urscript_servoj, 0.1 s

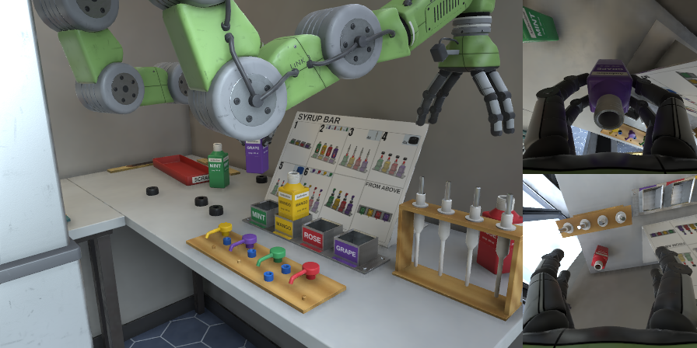R joints 12 18 82 18 105 165 11, 568 -303 1101, 0 0 -100, 16 99 0, 126, tips 18 -74 147, 18 74 147, -18 74 147, -18 -74 147. L joints 13 17 62 31 127 138 -128, 594 313 986, 1 0 -100, 47 -88 0, 49, tips 18 32 146, 18 -33 146, -18 -33 146, -18 32 146. Torso joints 749. Base. Camera -190 -641 1220, 62 74 -27, 76 -65 -3
servoj([0.2154, 0.3113, 1.4390, 0.3168, 1.8265, 2.8808, 0.1977]) # right
rq_move(0) # right
set_thumb([0.018, -0.074, 0.147]) # right
set_index([0.018, 0.074, 0.147]) # right
set_middle([-0.018, 0.074, 0.147]) # right
set_ring([-0.018, -0.074, 0.147]) # right
servoj([0.2205, 0.2881, 1.0746, 0.5381, 2.2166, 2.4171, -2.2262]) # left
rq_move(155) # left
set_thumb([0.018, 0.032, 0.146]) # left
set_index([0.018, -0.033, 0.146]) # left
set_middle([-0.018, -0.033, 0.146]) # left
set_ring([-0.018, 0.032, 0.146]) # left
set_torso([0.749])
set_base([0.000, 0.000, 0.0000])

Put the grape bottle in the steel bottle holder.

servoj([0.2156, 0.3124, 1.4364, 0.3185, 1.8275, 2.8802, 0.1982]) # right
servoj([0.1249, 0.2100, 1.2318, 0.5055, 2.1274, 2.5397, -2.2814]) # left
rq_move(185) # left
set_thumb([0.018, 0.012, 0.140]) # left
set_index([0.018, -0.003, 0.137]) # left
set_middle([-0.018, -0.003, 0.137]) # left
set_ring([-0.018, 0.002, 0.136]) # left
set_base([0.000, 0.000, 0.0001])
